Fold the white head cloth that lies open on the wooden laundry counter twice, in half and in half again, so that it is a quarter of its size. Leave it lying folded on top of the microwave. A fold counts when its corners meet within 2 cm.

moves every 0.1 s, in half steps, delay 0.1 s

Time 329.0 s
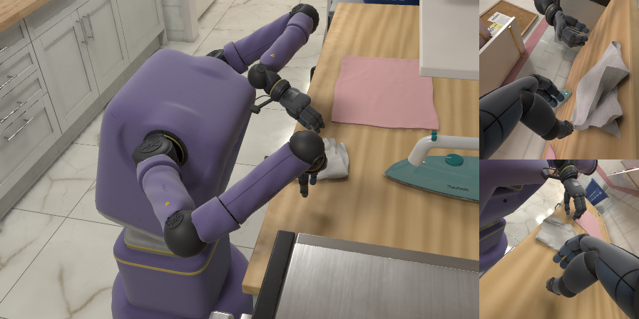C537 R522691469499600499533501595030t516518606i526563607m507563607e456678425 L531690533554583486460540582040t516488605i526432606m507432606e533650626

R495488478500502500500e494492498 L479484482515518543500e501502506
L472496466515516543500e505504477
R499498502 L466508452517514544500e509512449
L462516448517510544500e510518435
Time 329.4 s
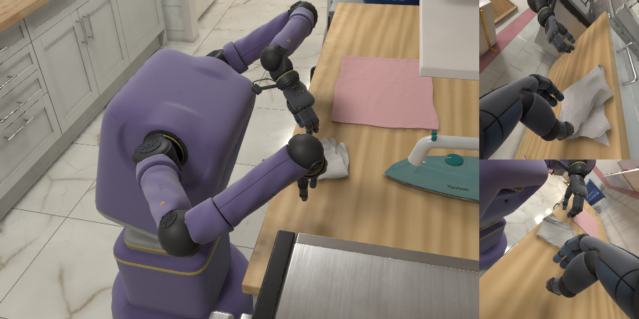C537 R522690466499600499533501594030t516518606i526563607m507563607e454676425 L525689526522597492461516591042t516489605i526431606m507431606e533650622

L468522454514508537500
L475526465509506527500
L489534481505504515500
L496536491
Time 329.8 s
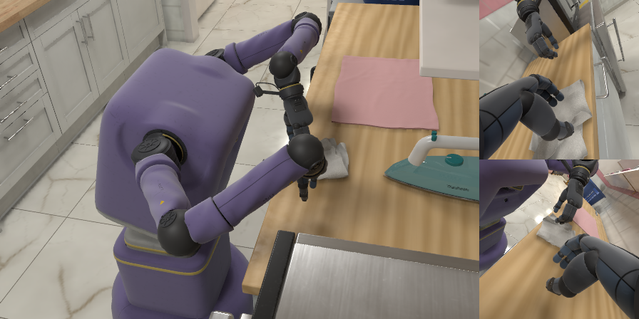C537 R522690466499600499533501594030t516518606i526563607m507563607e454676425 L519694518501600500464501593042t516489605i526431606m507431606e534654613

L500532493500500500500
L502524494
L502512497
hold
